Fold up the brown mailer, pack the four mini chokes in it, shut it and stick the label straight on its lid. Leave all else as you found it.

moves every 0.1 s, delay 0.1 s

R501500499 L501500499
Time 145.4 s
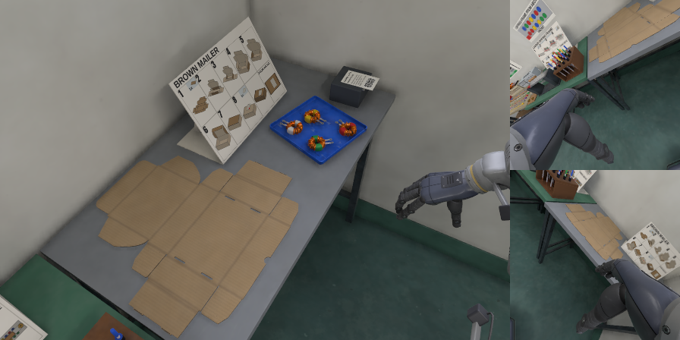C549 R585686370500600500403500526096t515488623i521606624m504606625r487607622l472604602e641703351 L550696289500600500597500474096t515512623i521394624m504394625r487393622l472396602e614703249

R501502499e500503500 L501502500
R501509500e499510500 L501509500e499510500
R501517500e500517500 L501517500e500517500
R501522499e503521499 L501522499e502521499
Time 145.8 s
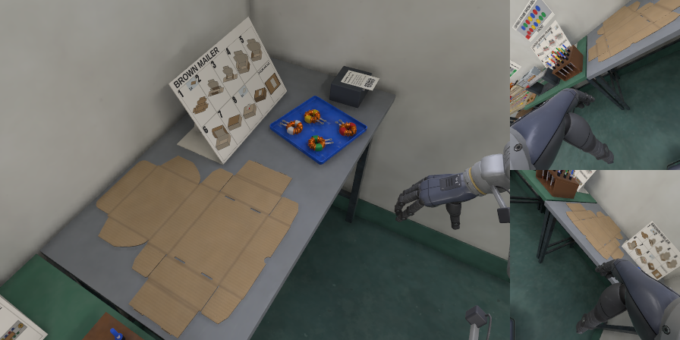C549 R585691370500600500403500526096t515488623i521606624m504606625r487607622l472604602e641707351 L550700289500600500597500474096t515512623i521394624m504394625r487393622l472396602e614707249

R501522499e503521499 L501522499e502521499
R501518500e498520501 L501518499e499520501
R501511500e494515503 L501511500e496515502
hold
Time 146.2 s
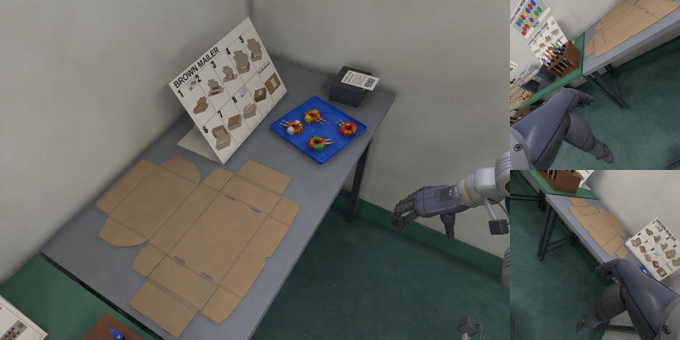C549 R585699370500600500403500526096t515488623i521606624m504606625r487607622l472604602e641715351 L550708289500600500597500474096t515512623i521394624m504394625r487393622l472396602e614715249

hold
hold
hold
hold
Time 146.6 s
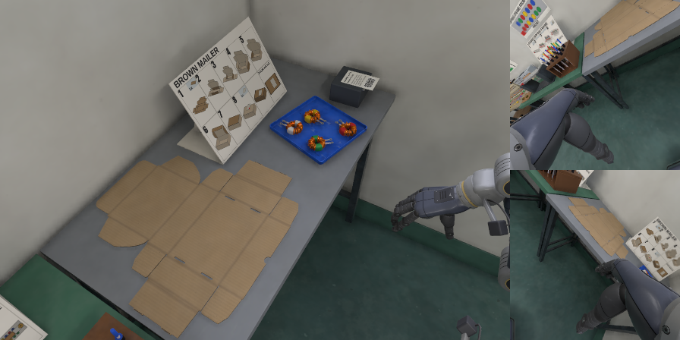C549 R585699370500600500403500526096t515488623i521606624m504606625r487607622l472604602e641715351 L550708289500600500597500474096t515512623i521394624m504394625r487393622l472396602e613715249

B502500499
L500500499 B507499497
B515497494
B525494491
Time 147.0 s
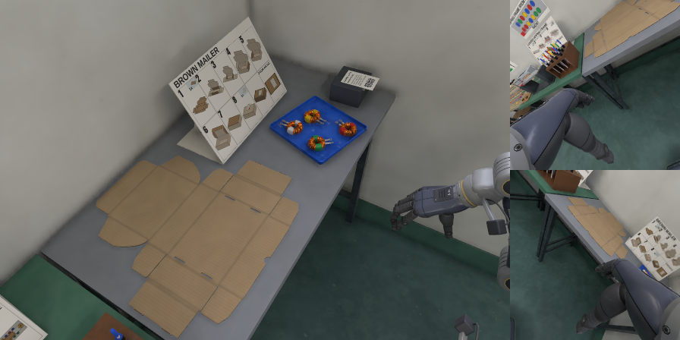C549 R583698372500600500404500527096t515488623i521606624m504606625r487607622l472604602e638715353 L547708291500600500596500473096t515512623i521394624m504394625r487393622l472396602e610715251

B533493488
B540492485
B546490483
B551488481
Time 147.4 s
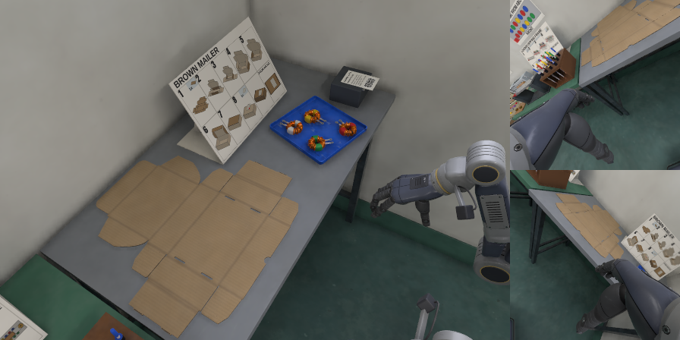C549 R571699383500600500405500531096t515488623i521606624m504606625r487607622l472604602e626715362 L531708304500600500595500469096t515512623i521394624m504394625r487393622l472396602e593715261

B555488479
B558487478
R500500500 B560487478
B560487478
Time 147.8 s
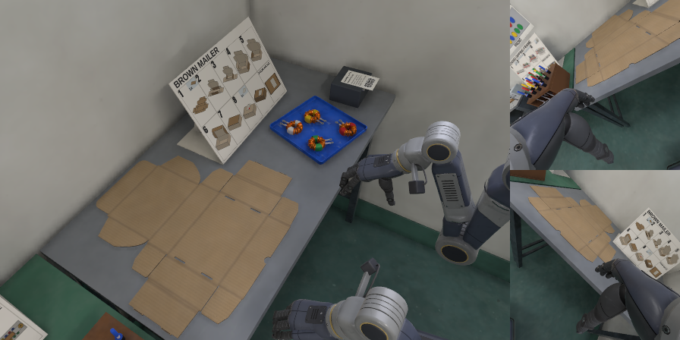C549 R554699401500600500407500537096t515488623i521606624m504606625r487607622l472604602e607715376 L509708325500600500593500463096t515512623i521394624m504394625r487393622l472396602e568715278

B559487478
B557488479
B553489480
B548489482
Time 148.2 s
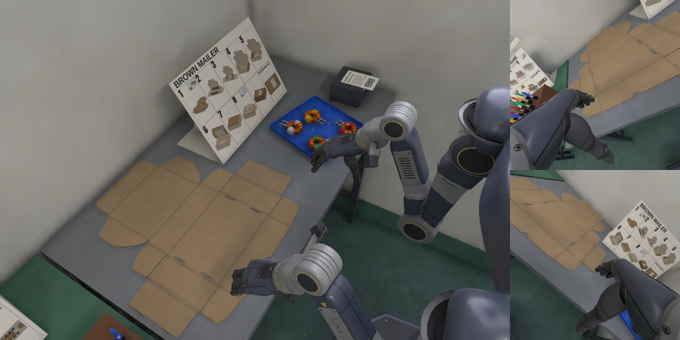C549 R538699420500600500410500543096t515488623i521606624m504606625r487607622l472604602e590715391 L489709347500600499590500457096t515512623i521394624m504394625r487393622l472396602e544715296

B542490484
B536492486
L502499499 B528495489
B520496493
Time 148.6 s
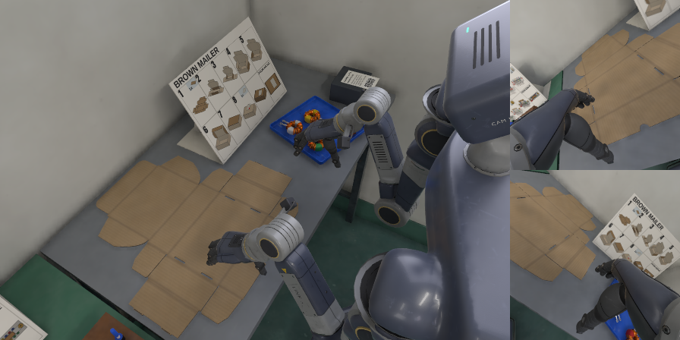C549 R530699433500600499412500547096t515488623i521606624m504606625r487607622l472604602e580715402 L477709362500600499588499453096t515512623i521394624m504394625r487393622l472396602e530715309

B511498496
hold
hold
hold
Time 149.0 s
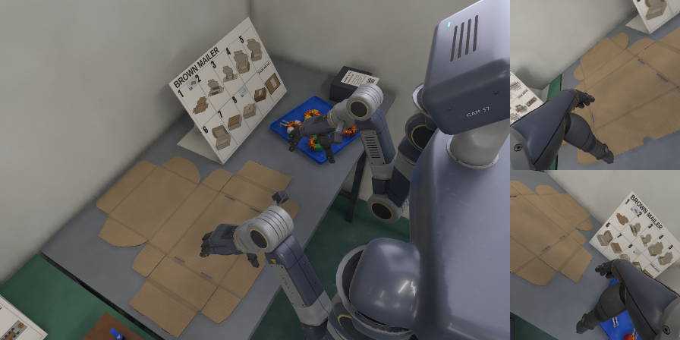C549 R528699435500600500412500548096t515488623i521606624m504606625r487607622l472604602e578715403 L475708364500600499588500452096t515512623i521394624m504394625r487393622l472396602e528715311

hold
hold
R500500500 L500500500
Ri498500500m500487500r500495501
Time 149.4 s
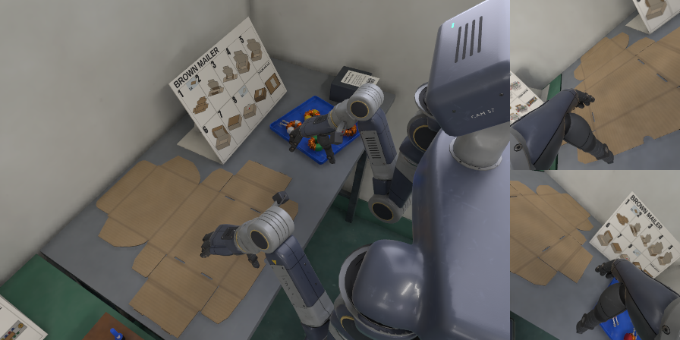C549 R528699435500600500412500548096t515488623i521606624m504606625r487607622l472604602e578715403 L475708365500600499588500452096t515512623i521394624m504394625r487393622l472396602e528715311

Ri496500500m500461491r500472499l501485506
Ri495500500m501443468r501440477l505454502
Rm502453453r502441452l507436478
Ri498500500m502476459r505465447l506452454
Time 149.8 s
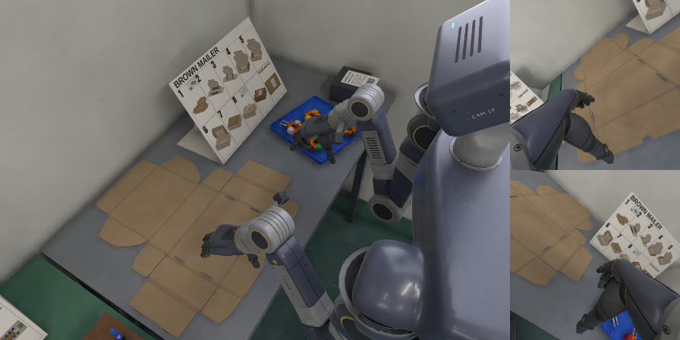C549 R528699435500600500412500548074t515488623i516605624m505550596r488549601l474559604e578715403 L475708365500600500588500452096t515512623i521394624m504394625r487393622l472396602e528715311

Rr502491467l504480458
Rl501499479
Rr500500497l500502494
Rl500501497
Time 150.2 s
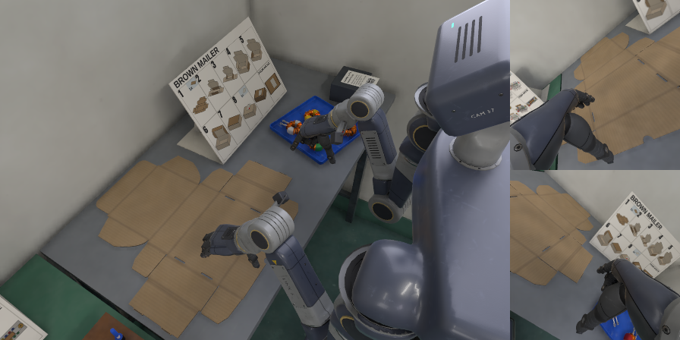C549 R528699435500600500412500548072t515488623i516605624m506543575r490540568l478539563e578715403 L475708365500600499588500452096t515512623i521394624m504394625r487393622l472396602e528715311

R499498499
R495496498501499502500
R490494497501498503500l501500499
R487491495502497504500e497499508
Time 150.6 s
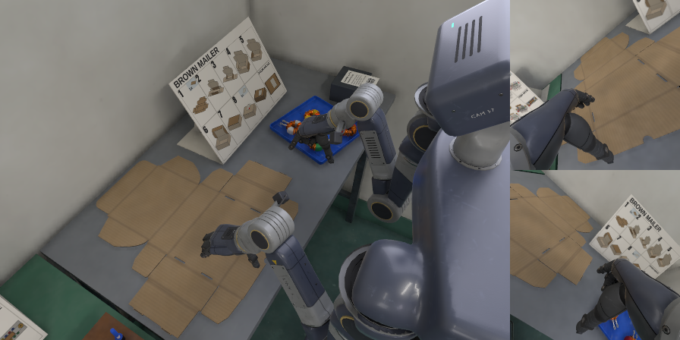C549 R526697434498600500412498547072t515488623i516605624m506543575r490540567l478539560e577715404 L475708365500600499588500452096t515512623i521394624m504394625r487393622l472396602e528715311

R483488494502497506500e497498511
R480486492502496507500e495498512
R477484489503495508500e494497513
R475483486503494508500e494496515
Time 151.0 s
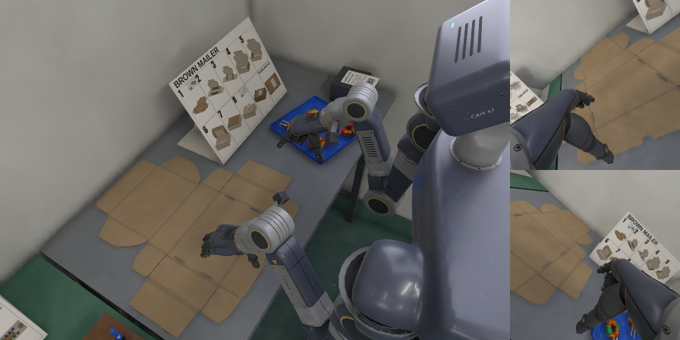C549 R516691430488599503410487541072t515488623i516605624m506543575r490540567l479539560e574714410 L475708365500600499588500452096t515512623i521394624m504394625r487393622l472396602e528715311

R474482484503494508500e494495518
R475482481503493508500e494494520
R476484477503492508500e495493521
R477486474502491507500e496492522
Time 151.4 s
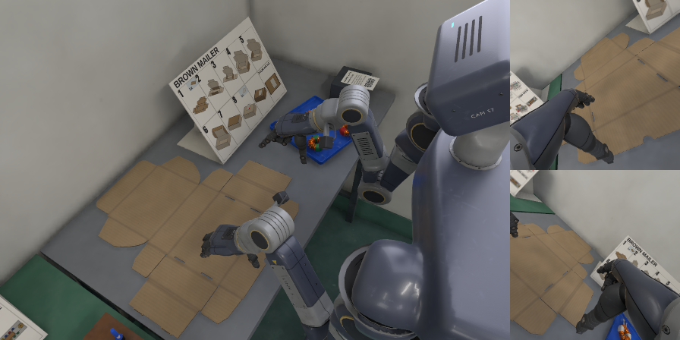C549 R505684422476597506408475530072t515488623i516605624m506543575r490540567l479539560e571711419 L475708365500600499588500452096t515512623i521394624m504394625r487393622l472396602e528715311

R480489472502491506500e497491523
R483493470502490505500e498490524
R486498469501490503500e499489525
R490503470501491501500e500487525
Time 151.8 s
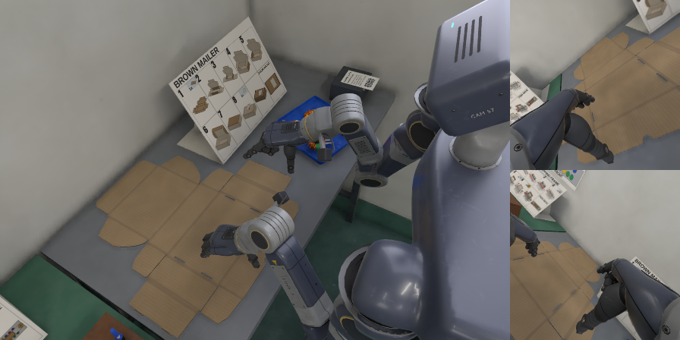C549 R497681409469595504406468516072t515488623i516605624m506543575r490540567l479539560e569706429 L475708364500600499588500452096t515512623i521394624m504394625r487393622l472396602e528715311

R494509471501491500500e502487524
R497513472500491499500e503487523
R501517475500492497500e504485522
R504520478500494495500e505485521
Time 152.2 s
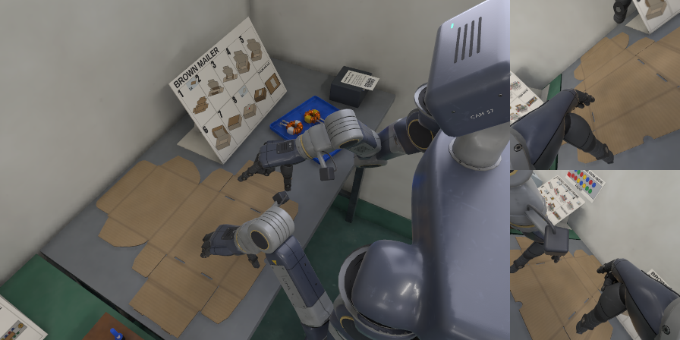C549 R495687396471596502405470503072t515488623i516605624m506543575r490540567l479539560e569700440 L475708365500600500588500452096t515512623i521394624m504394625r487393622l472396602e528715311

R507523481500495494500e505485519
R509524484499495494500e505486518
R510522488499496494500e505488516
R510520491500497494500e504489513
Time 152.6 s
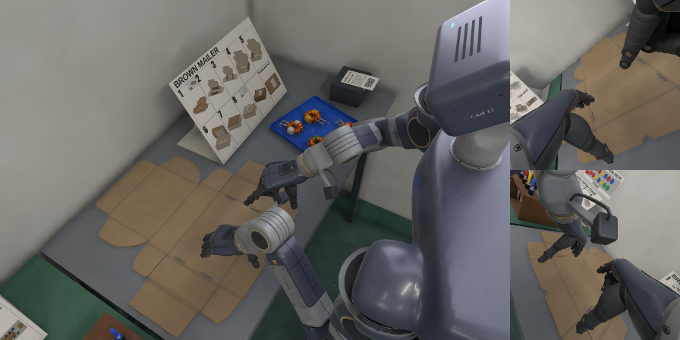C549 R499697390479598500402479496072t515488623i516605624m506543575r490540567l479539560e571693448 L475708364500600499588500452096t515512623i521394624m504394625r487393622l472396602e528715311

R510519493500498494500e504489511
R510516494499498495500e504491509
R508511496499499496500e503494506
R505507498e502496504
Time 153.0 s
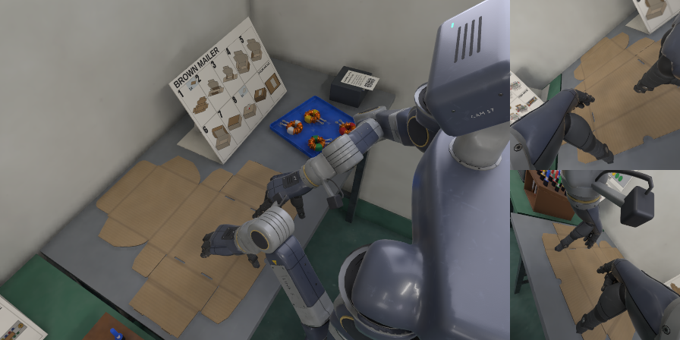C549 R504705388487599499401487494072t515488623i516605624m506543575r490540567l479539560e572690452 L475708365500600499588500452096t515512623i521394624m504394625r487393622l472396602e528715311

R503504499500500499500e501498502
Re500499500
hold
hold
hold
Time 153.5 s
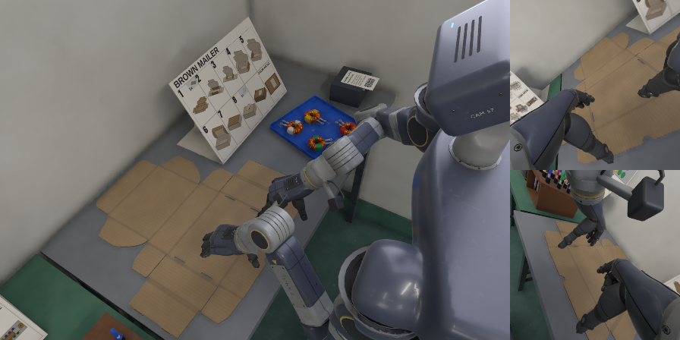C549 R504706387488599499401488494072t515488623i516605624m506543575r490540567l479539560e573689452 L475708365500600499588500452096t515512623i521394624m504394625r487393622l472396602e528715311

hold
hold
R501499499
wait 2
R501499499
L501500501500501500500
L501500506500505500500
L501500513499510499500
L501501519498515499500e485497508
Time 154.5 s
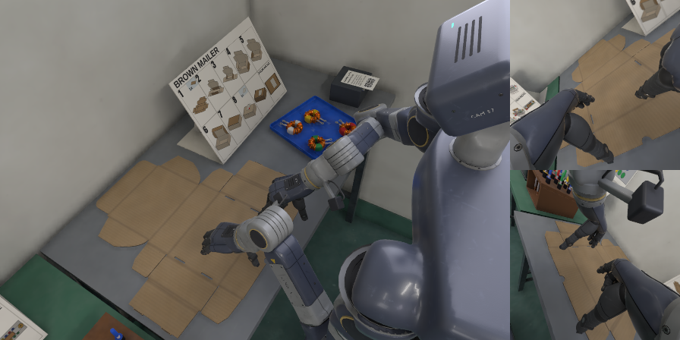C549 R505705387488599499401488494072t515488623i516605624m506543575r490540567l479539560e572689452 L475709368501600499584499446096t515512623i521394624m504394625r487393622l472396602e526715312

L502501525498521499500e480495508
L501500528498525499500e476494510
R501500499 L500499528498528499500e472491510
L499498528498531500500e468489508
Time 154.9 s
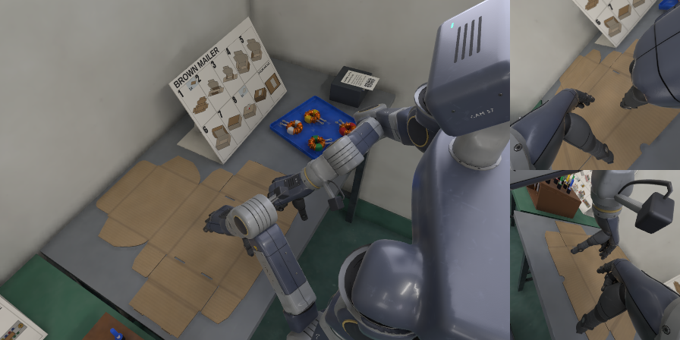C549 R504706387488599499401488494072t515488623i516605624m506543575r490540567l479539560e572689452 L475709380501600494558494419096t515512623i521394624m504394625r487393622l472396602e515712316

L497497525498533500500e465486506
L495497520498534500500e463483503
L491497515499534500500e462481499
L488497509499532500500e461478495
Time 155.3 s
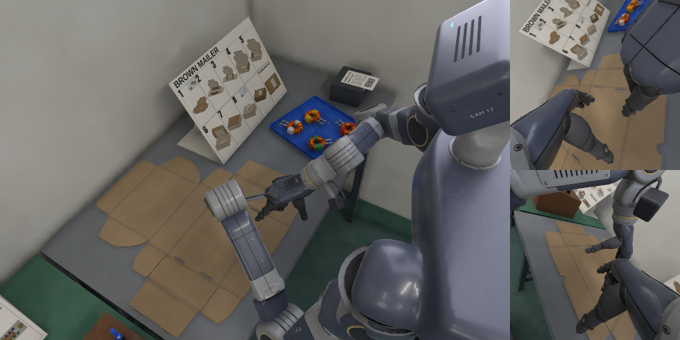C549 R505706387488599499401488494072t515488623i516605624m506543575r490540567l479539560e573689452 L471708389497600490511491401096t515512623i521394624m504394625r487393622l472396602e499705317

L484496503500529499500e462476491
L481495497501526498500e465475488
L479495492502523498500e469475486
L478494489503519497500e472475484
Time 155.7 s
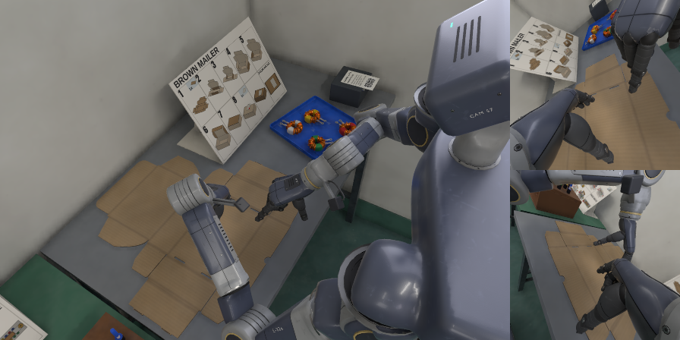C549 R504706387488599499401488494072t515488623i516605624m506543575r490540567l479539560e573689452 L463706388495600492470491405096t515512623i521394624m504394625r487393622l472396602e484694311

L479493487503514497500e476476484
L480493487503511497500e481478485
L482494488503508498500e485481487
L485494490503506498500e489485489
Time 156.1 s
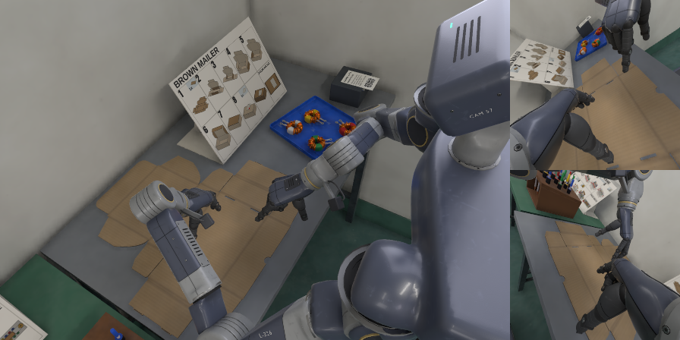C549 R504706387488599499401488494072t515488623i516605624m506543575r490540567l479539560e573689452 L454704383498600497453497412096t515512623i521394624m504394625r487393622l472396602e475684304

L490495492503504499500e493490492
L495497495e496494496
L499499498500500500500
hold
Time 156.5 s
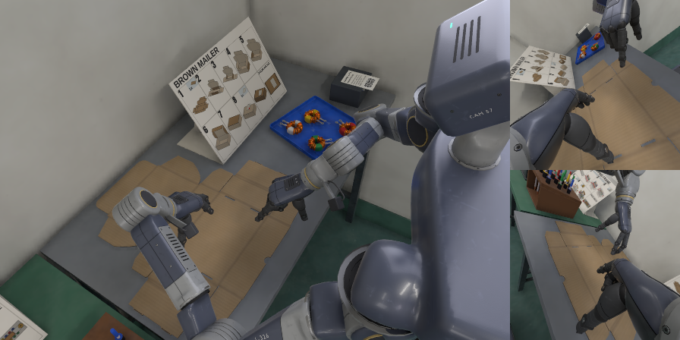C549 R504706387488599499401488494072t515488623i516605624m506543575r490540567l479539560e573689452 L451703381499600500450500414096t515512623i521394624m504394625r487393622l472396602e473681301

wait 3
L502499499
hold
L502499499
hold
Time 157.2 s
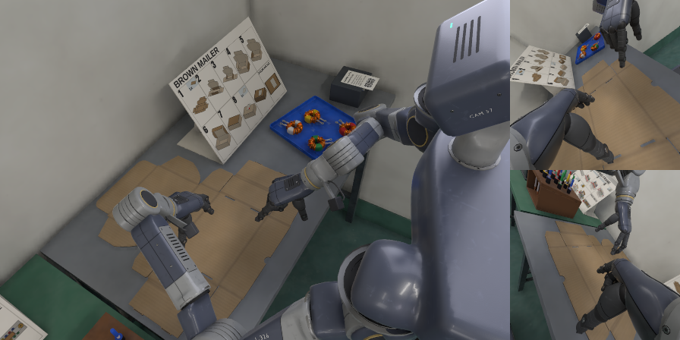C549 R504706387488599499401488494072t515488623i516605624m506543575r490540567l479539560e573689452 L451703381499600500450500414096t515512623i521394624m504394625r487393622l472396602e473681301

hold
Rt500501500i500499500 L501503500t500499500i500501500m500501500r500501500
Rt500509501i499491501 L500519501t500496501i500505501m500505500r500505500l500503502
R501502500t500511501i500489501 L499536502i500506501
R500514500t500514500i500485497 L498542502t500494501i500505501m500505500r500505500l500503502
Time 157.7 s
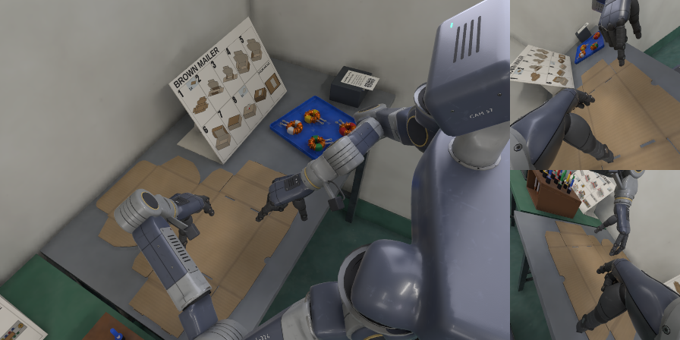C549 R505706387488599499401488494064t515493624i515600625m506543575r490540567l479539560e573689452 L451709381500600500450500414096t515510624i521398625m504397625r488396622l472397603e476685301

R500527500t500512494i500486490 L499540502t500495501m500501500r500504500l500503502
R500532500t500513487i501485483 L500529501500501500500t500486502i500506501m500503500
R500532500t501512484 L501517499t500496501i500502500m500501500
R499533499501500500500t500505491i500497493 L501512499t500489501i500506501m500504500
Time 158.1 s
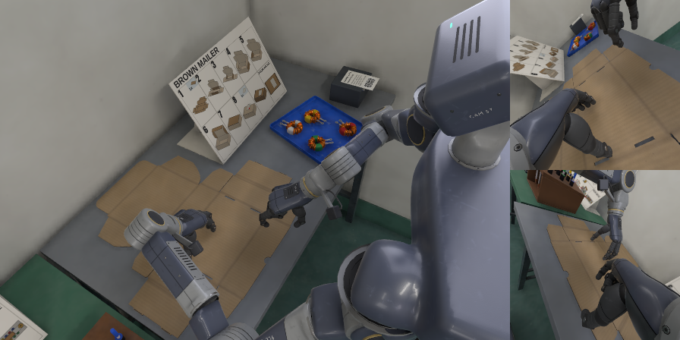C549 R504717388488599499401488494036t515510616i516579612m506543575r490540567l479539560e581692451 L450724382500600500449500414083t515500625i521404626m504400625r488401622l472401605e479689302

R499533499t499503496i499501500e509501499 L502512500t500506499i500497499m500501500e502502498
R499528499t500505499i500497500m500500499r500500499l500500499 L501512500
R498520501t500502497i500499499l500499500 L500515499t500507498i500496499
R495510503t500504500i501495498m500500499l500500499 L500516498t500507499
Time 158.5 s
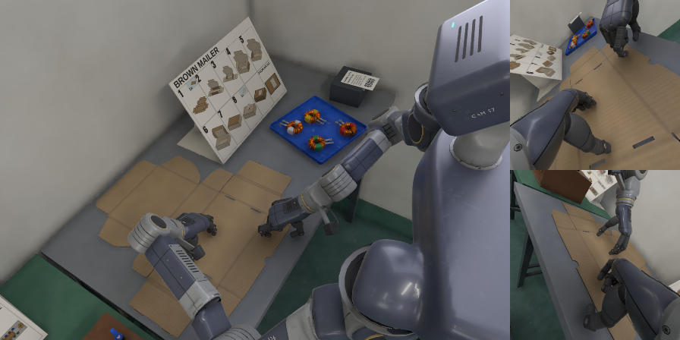C549 R504730387488599500401488494029t515516609i516577609m506543574r490540566l479539559e584693451 L451727382499600501449500414082t515500625i521402625m504404625r488401622l472401605e479689302

R492504505t501510497i502489496m500500497r500500497l500500497 Lt499507498m499496501
R489504506t500499500i500501500m500500501r500501500l500501500
R490503506t500498500m500500501r500500501l500500501 Lt500507498m500494501
R493502505t500494501 Lm500493502
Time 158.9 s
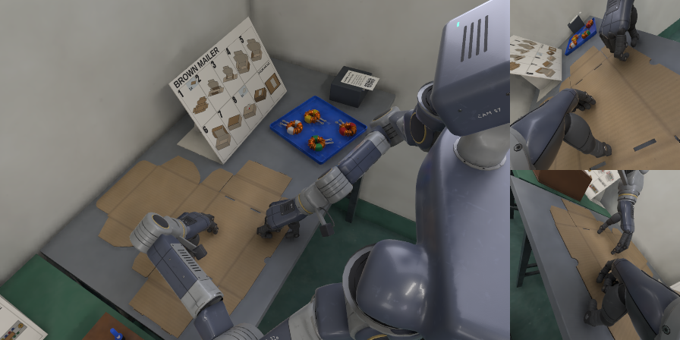C549 R501731389488599499401488494023t517519606i517572607m506543573r490540565l479540558e583692451 L451727383499600501449500414084t515503624i521402625m504406624r488401622l472401605e480690302

Lt500507499m500492502
R497499503 Lm500491502
R498495503t497499500 Lt500506499
R497490503 Lm499492502
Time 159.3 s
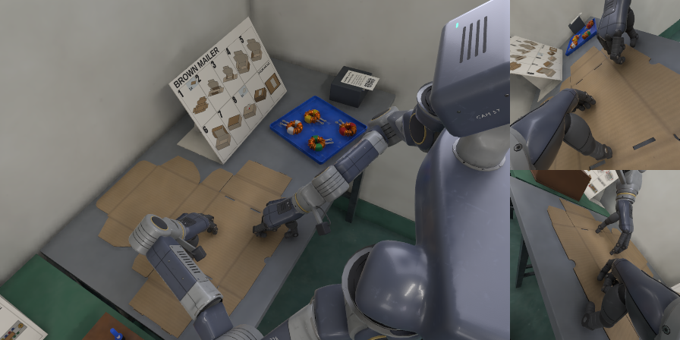C549 R500731389489599500401489494031t518515607i516577608m506543574r490540566l479539560e582692451 L451727382499600502449501414088t515506624i521402625m505404624r488401622l472401605e480690302

R496485504t497501499 Lt499504499m499491502
R494482505t496502499
R493483505t498502499 Lm499490502
R495490502t501501500
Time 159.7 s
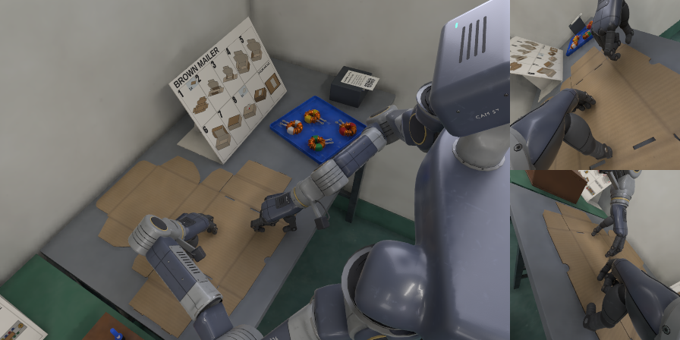C549 R498725391488599500401488494030t514516607i516577608m506543574r490540566l479539560e580691452 L451727382499600502449502414088t515505624i521402625m505404625r488401622l472401605e480690302

Lm498489501
Lm498489501
Lt499504500m498488501
hold
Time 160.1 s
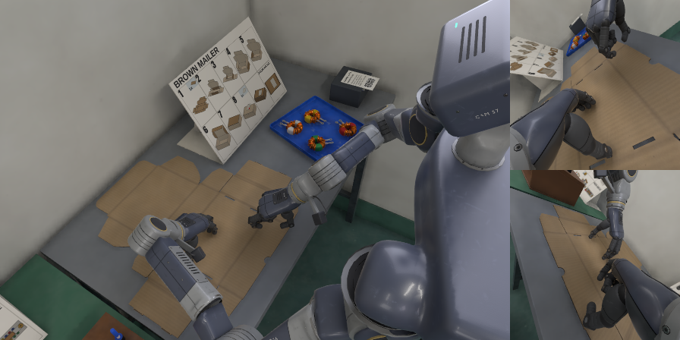C549 R498723391488599500401488494029t516516607i516577608m506543574r490540566l479539560e579691452 L451727382500600502449502414087t515505624i521402625m505404625r488401622l472401605e480690301

Lm498487501
hold
Li500501500m498492500
R499500501 Lt500498500i500503501m499498500
R498501502 Lt500492501i500506501m500501500
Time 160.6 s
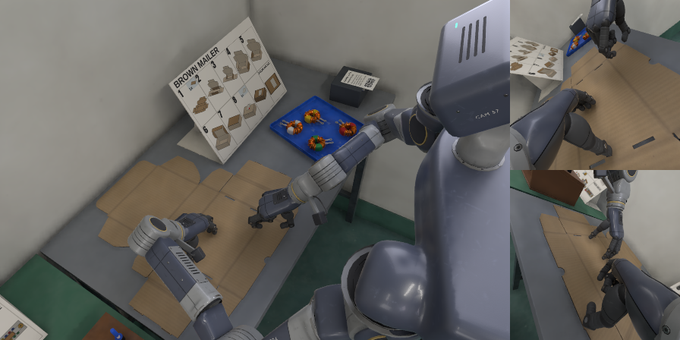C549 R498723391488599500401488494029t516516607i516577608m506543574r490540566l479539560e579691452 L451727382500600502449502414086t515504625i521402625m504404626r488401622l472401605e480690302

Lt500488502i500507501m500502500
Lt500489502i500504501m500501501
Lt500492501i500502500m499500501
Lt500495501i500501500
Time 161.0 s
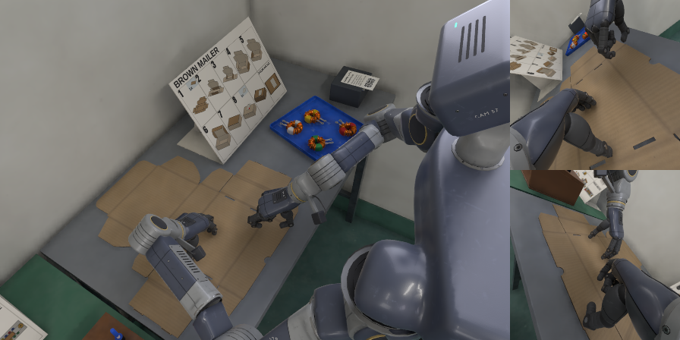C549 R497723391488599500401488494029t516516607i516577608m506543574r490540566l479539560e579690452 L451727382499600501449501414086t515504625i521404626m505404624r488401622l472401605e480690302

R505505496 Lm499500501
R514514489 Lt500496500i500501500
R515519487 Lt500498500i500500501m499499501
R508520493 Li500499500
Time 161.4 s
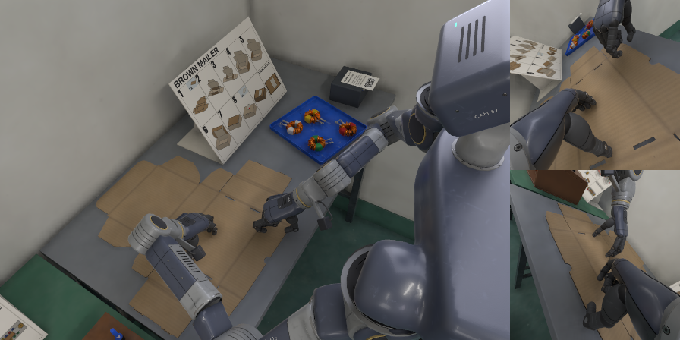C549 R502728388488599500401488494029t516516607i516577608m506543574r490540566l479539560e583693450 L451727382499600501449501414086t515505625i521404626m504404624r488401622l472401605e480690302

R500515500
R494507504 Lt500499500m500499501
R491504506
R490504507e495496504
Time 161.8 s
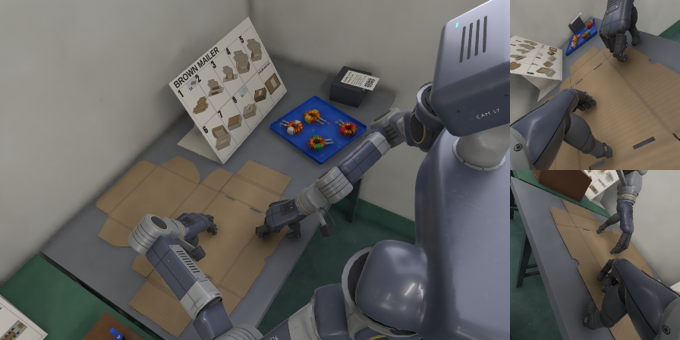C549 R501731388488599499401488494029t516517607i516577608m506543574r490540566l479539560e584693450 L451727382499600501449501414086t515505624i521404626m504404624r488401622l472401605e480690302

R491504506 Li500499500
hold
R495502504500500501500 Lm500498501
R495498504t497502499
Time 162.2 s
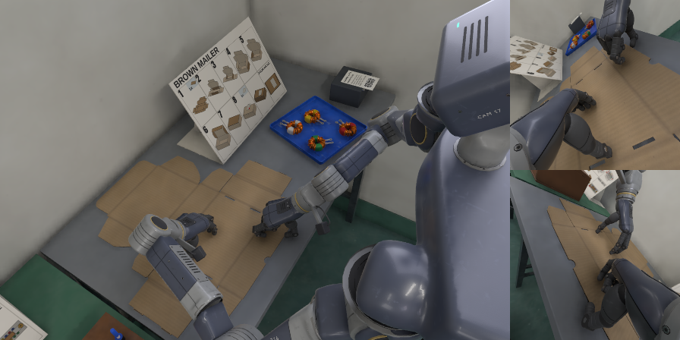C549 R500731389489599499401489494031t518515607i516577608m506543574r490540566l479539560e582692451 L451727382499600502449501414086t515505624i521404626m504404624r488401622l472401605e480690302

R495493503 Lt500499500
R495488503t495503498
R494484504t495504498
R492483506
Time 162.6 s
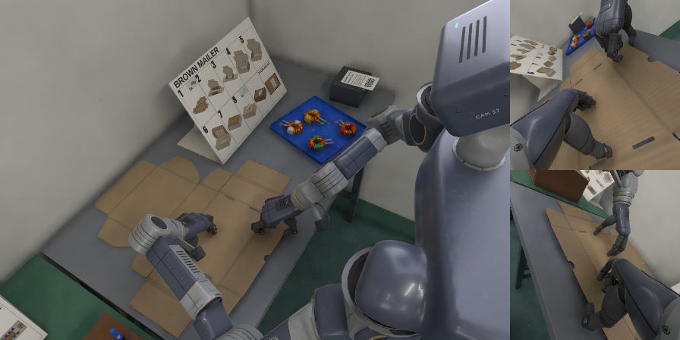C549 R498726390488599499401488494029t515517607i516577608m506543574r490540566l479539560e581691452 L451727382499600501449501414087t515505624i521403626m504403624r488401622l472401605e480690302

R494488503t500501500
R497494501t502499500
hold
Rt501499500
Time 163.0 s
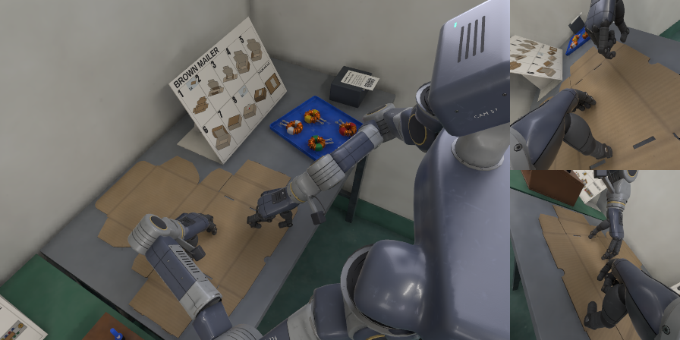C549 R497723391488599499401488494028t516517606i516577608m506543574r490540566l479539560e579690453 L451727382499600501449501414087t515505624i521403626m504403624r488401622l472401605e480690302

hold
hold
R509511492
R518520486500499500500
R514520490
